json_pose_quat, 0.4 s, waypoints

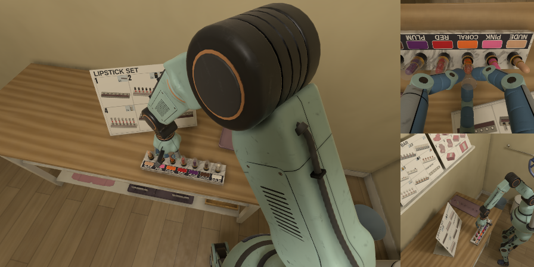R 381 303 108, 4 2 -100, 70 71 4, 15, tips 0 -12 145, 13 8 146, -16 9 146. Base. Head -3 56. Camera 41 206 746, 56 -3 -83, -5 -100 0
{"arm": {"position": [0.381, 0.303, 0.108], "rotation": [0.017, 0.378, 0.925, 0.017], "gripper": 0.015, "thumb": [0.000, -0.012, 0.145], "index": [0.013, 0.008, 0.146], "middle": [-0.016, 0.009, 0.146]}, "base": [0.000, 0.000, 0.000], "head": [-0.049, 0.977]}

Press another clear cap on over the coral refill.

{"arm": {"position": [0.380, 0.303, 0.097], "gripper": 0.000, "thumb": [-0.001, -0.004, 0.141], "index": [-0.007, 0.003, 0.135], "middle": [0.005, 0.001, 0.134]}}
